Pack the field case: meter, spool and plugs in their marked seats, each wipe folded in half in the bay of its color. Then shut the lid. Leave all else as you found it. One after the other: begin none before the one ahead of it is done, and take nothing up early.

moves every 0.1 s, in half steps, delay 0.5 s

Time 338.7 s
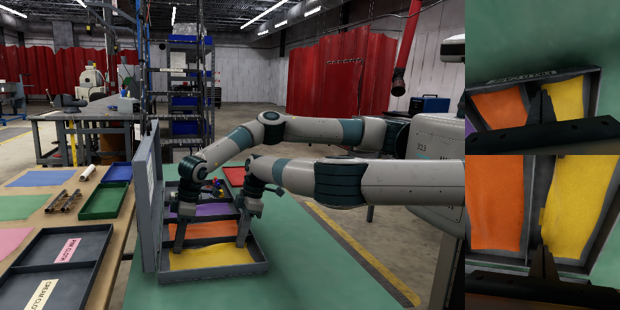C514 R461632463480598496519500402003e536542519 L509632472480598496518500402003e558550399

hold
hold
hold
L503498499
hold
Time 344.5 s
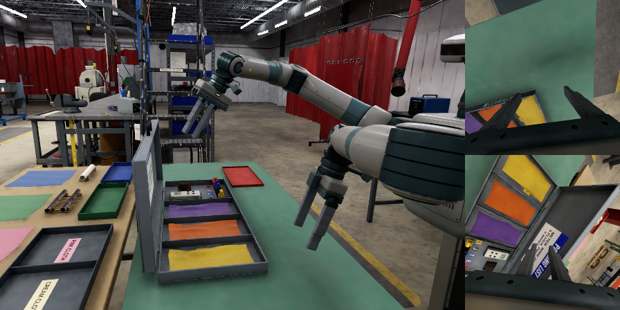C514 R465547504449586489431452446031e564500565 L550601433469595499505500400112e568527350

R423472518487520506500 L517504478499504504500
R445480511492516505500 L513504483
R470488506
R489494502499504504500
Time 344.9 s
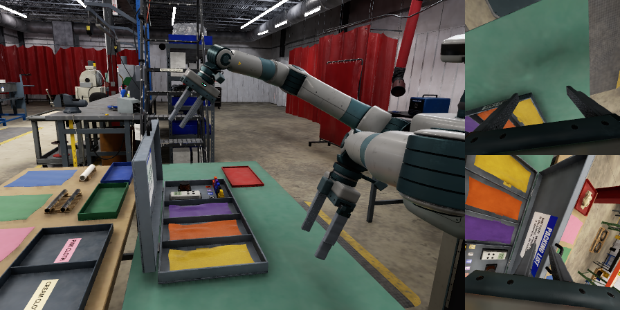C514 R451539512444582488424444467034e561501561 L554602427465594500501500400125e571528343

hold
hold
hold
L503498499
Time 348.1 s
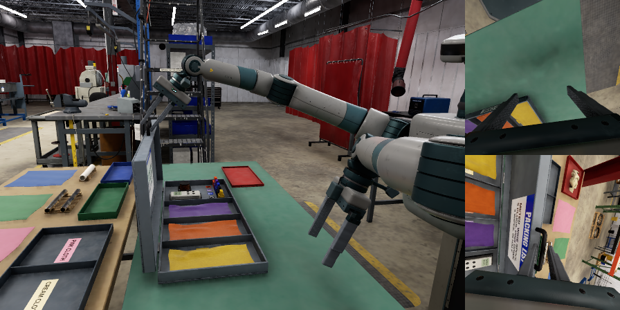C514 R426544517440579488422439485027e548510544 L557603422463593500498500400128e573529339

R504496500500500500497
R505498498
R503498497500500500497
hold
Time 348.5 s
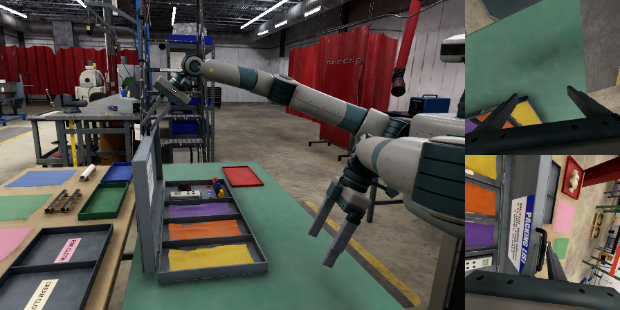C514 R426544517440579488422439485021e548510544 L557603422463593500498500400128e573529339

R503496497499500502497
hold
hold
hold
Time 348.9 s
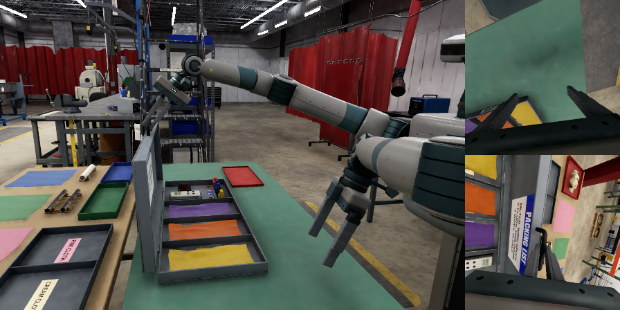C514 R426544517440579488422439485015e548510544 L557603422463593500498500400128e573529339

R503496497502498501500
hold
hold
hold
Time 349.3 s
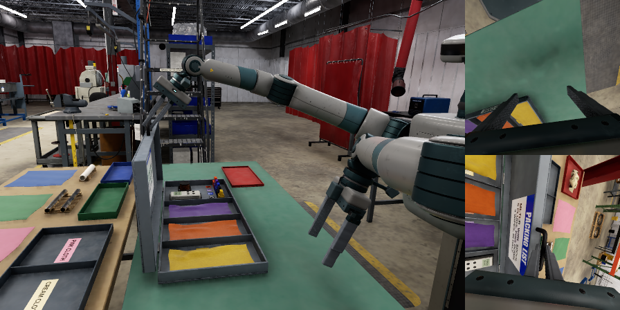C514 R426544517440579488422439486012e549510544 L557603422463593500498500400128e573529339

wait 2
R515494501e506492507
R528494504
R548494509503498503500
R562494510
R569496511503498503500
R567500510
R564502511
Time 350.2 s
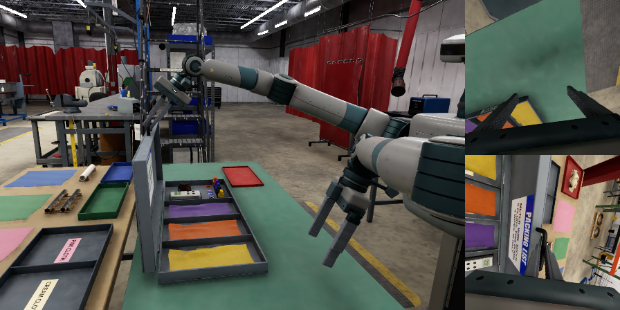C514 R427544517440579488422439486012e549509544 L557603422463593500498500400128e573529339

R564506511502498501500
R564508511
R566510512
R564512511502498501500
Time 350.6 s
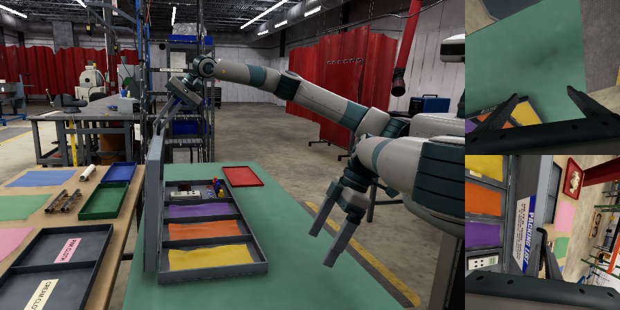C514 R437544519438578489424437486012e556506557 L557603422463593500498500400128e573529339

R562514510e535502543
R562516510
R560518510
R560520510502498501500
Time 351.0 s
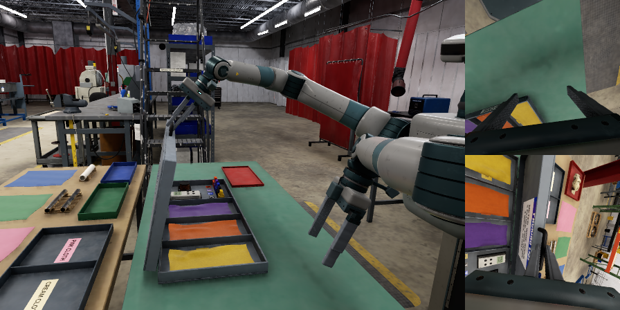C514 R447545521437577488425436486012e564505568 L557603422463593500498500400128e573529339

R559522509
R558524511
R558526511
R558528511
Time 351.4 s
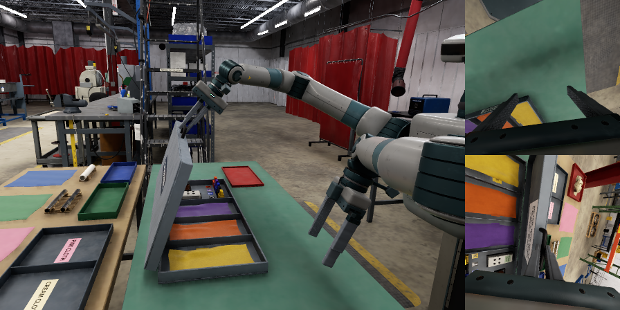C514 R458547523436576488425435486012e571506578 L557603422463593500498500400128e573529339

R558530511502500501500e532518533
R558532511 Le501498498
R555534512502498501500
R553534511502498501500
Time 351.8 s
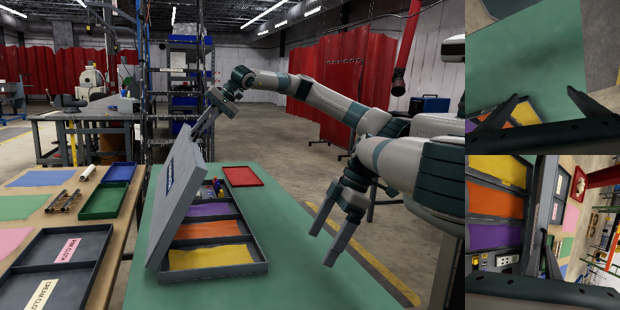C514 R468551525436575488426434486012e578509586 L557603422463593500498500400128e573529339

R551534513
R547534511
R541530511502500501500
R531524507
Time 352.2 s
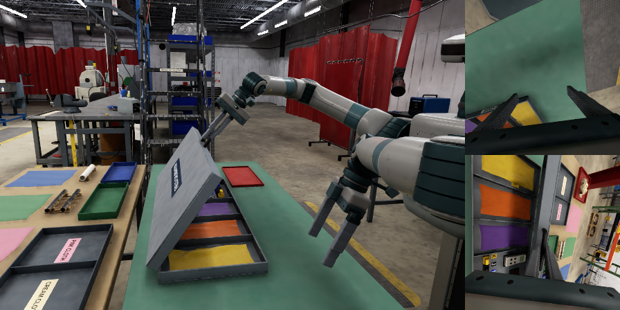C514 R479557527435575488426434486012e584513592 L557603422463593500498500400128e574529339

R521516506
R511508504
hold
hold
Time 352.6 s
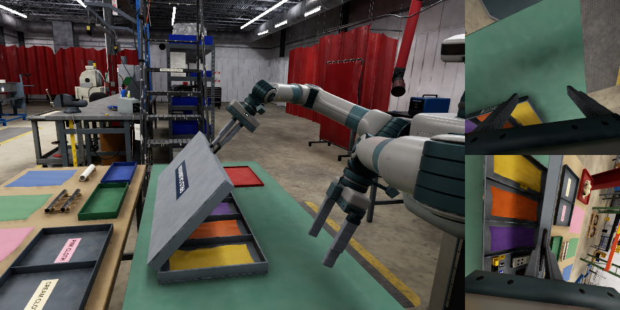C514 R487564529435575487427433486012e590518598 L557603422463593500498500400128e574528339

hold
R507506503
R516514504
R528526506
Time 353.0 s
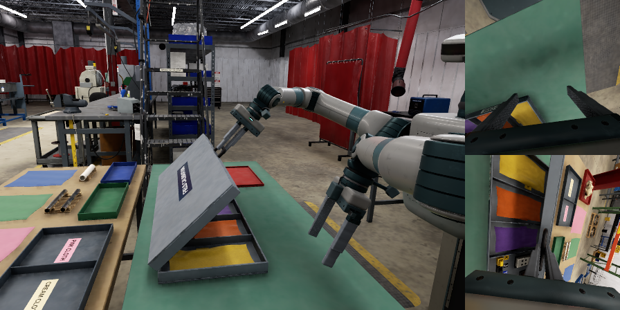C514 R491567529434574487427433485012e592522601 L557603422463593500498500400128e574528339

R532532506
R537540505
R536542507501500503500
R535544504
R534546506499500502500
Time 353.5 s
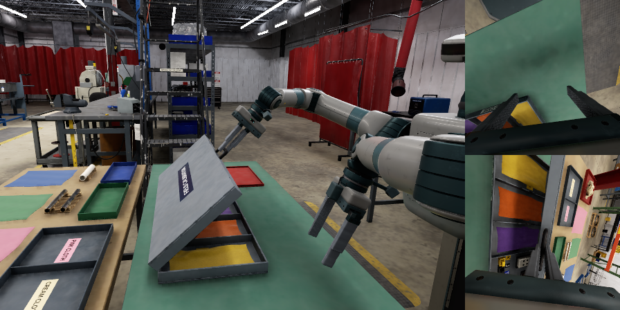C514 R493569530435575487427433485012e593523602 L557603422463593500498500400128e573528339

R534548506
R534548506
R531548507
R530548507499500502500
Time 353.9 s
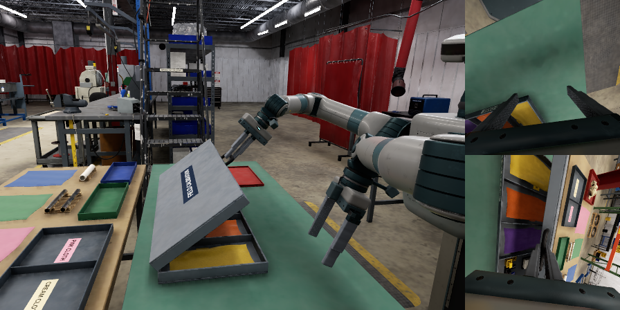C514 R499576531434574488427433485012e597528605 L557603422463593500498500400128e574528339

R528550506
R524550505
R522550504
R522550504
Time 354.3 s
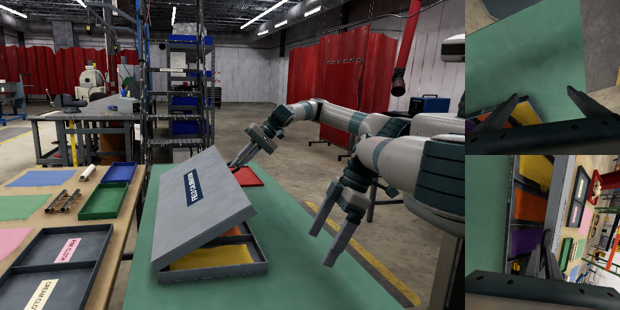C514 R505585532433573488428432485012e601534608 L557603422463593500498500400128e574528339

R522552504499502502500
R519552505
R518552504
R516550504
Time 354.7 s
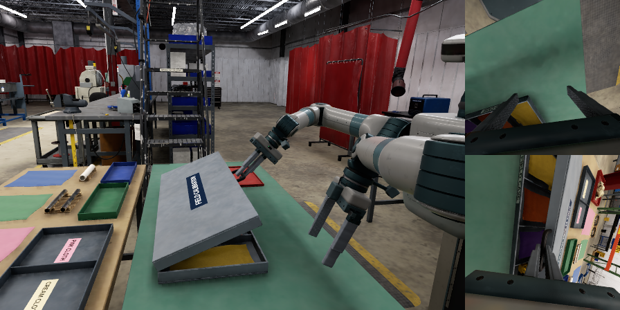C514 R509594533433573487429431485012e605539610 L557603422463593500498500400128e574528339

R514548503497500501500e503520503
R512542502e503516503
R509534503e501512503
R507522503e497504501
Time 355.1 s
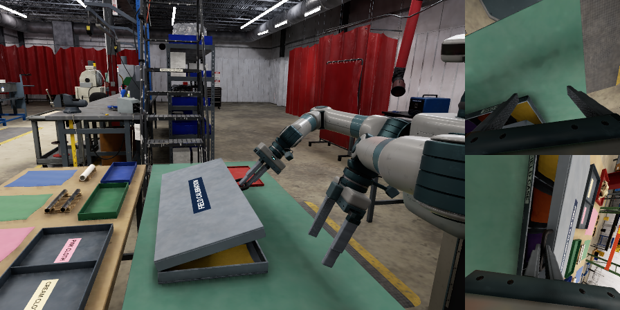C514 R513604534432572488429431485012e607543611 L557603422463593500498500400128e574528339

R506512502e498502499
Re498502499
hold
hold
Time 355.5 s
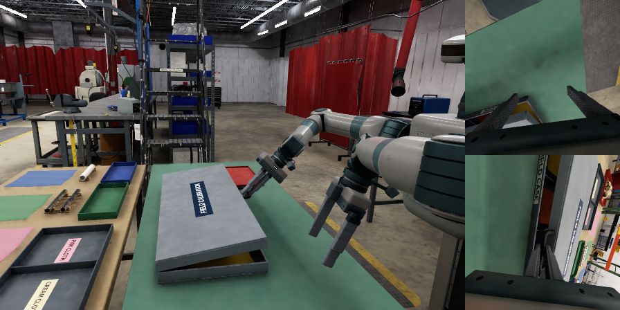C514 R515613534431571487430430485012e609546611 L557603422463593500498500400128e574528339

hold
hold
R504498501
R506504502
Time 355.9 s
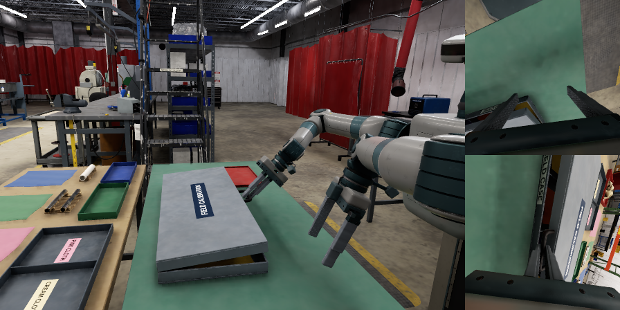C514 R516616534431571487430430485012e609547611 L557603422463593500498500400128e574528339

R506508502
R507510503498502499500
R507508503
R507508503
R507508503
R507510503498504499500
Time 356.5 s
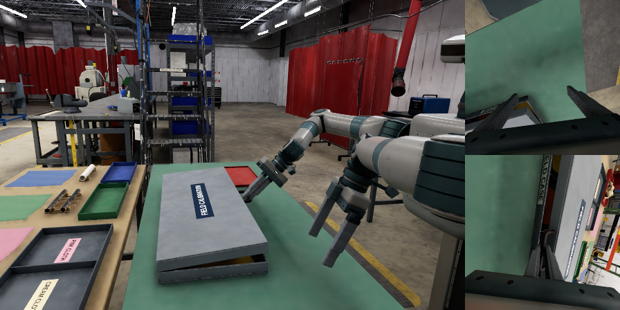C514 R516617534431571487430430485012e609547611 L557603422463593500498500400128e574528339

R507510503
R507510503
R507508503
R507510503
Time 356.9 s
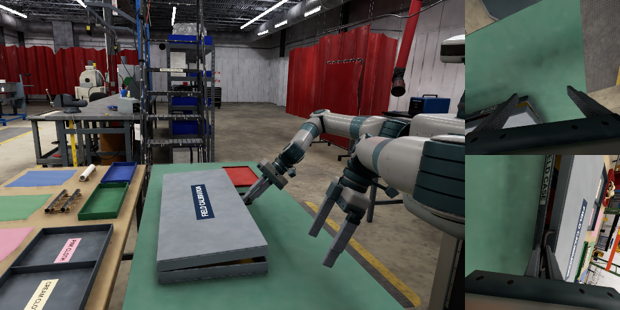C514 R516619534431571487430430485012e608547611 L557603422463593500498500400128e574528339

R508510501
R508510501
R508510501
R508508501
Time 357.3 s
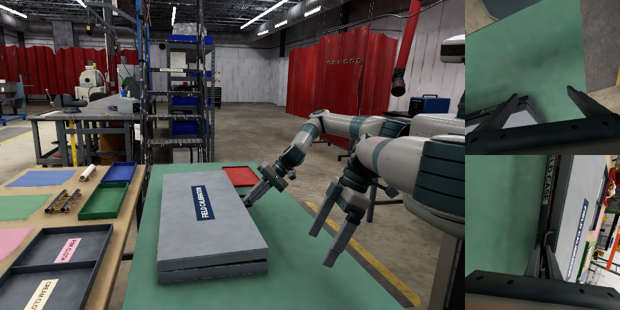C514 R516622534431571487430430486012e608548611 L557603422463593500498500400128e574528339

R503496499500500500500
R504496500
hold
R506496500498502499500
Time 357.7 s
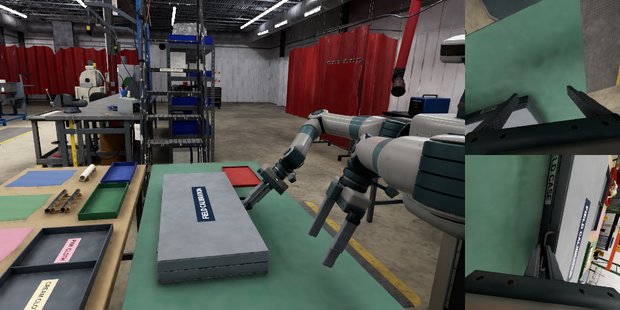C514 R516624534431571487431429486012e607548611 L557603422463593500498500400128e574528339

hold
hold
hold
R506498500497504497500
R504500500
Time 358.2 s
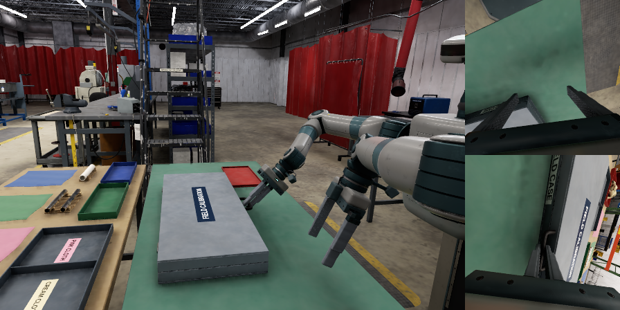C514 R516624534430571487431429485012e607548611 L557603422463593500498500400128e574528339

R504502500
R502504501498502499500
hold
hold
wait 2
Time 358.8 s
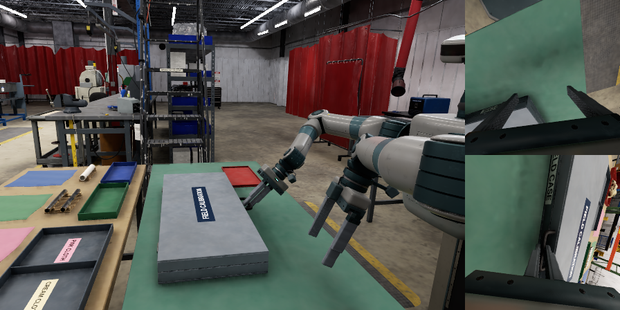C514 R516624534431571487430429486012e607548611 L557603422463593500498500400128e574528339

hold
R504504501499502497517
R504502501
R501496498
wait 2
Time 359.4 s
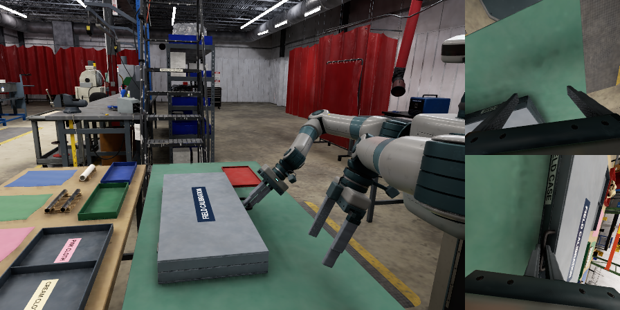C514 R516624534430570487431429486012e607548611 L557603422463593500498500400128e574528339

hold
hold
hold
hold
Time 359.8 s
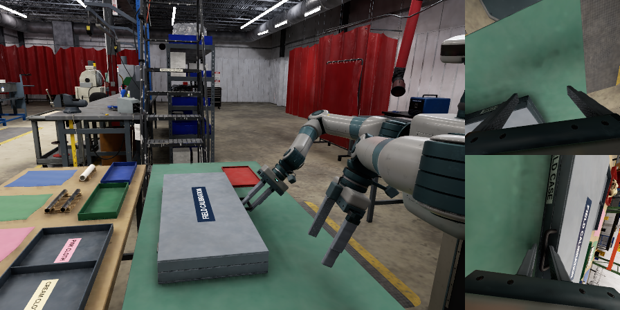C514 R517625535431571487430430487029e607548611 L557603423463593500498500400128e574528339

hold
R500498500
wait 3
R515486499
R528472500502500501507
R538456501
